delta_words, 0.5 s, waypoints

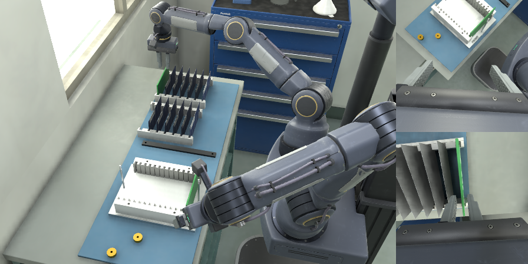R -132 941 1406, 0 100 0, -97 0 22, 20. L 11 786 569, -23 85 48, 90 0 43, 110. Base. Camera 1058, 0 68 73, 100 0 0

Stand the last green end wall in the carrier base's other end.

R down 36 tipaway 0 L right 0 B500500500
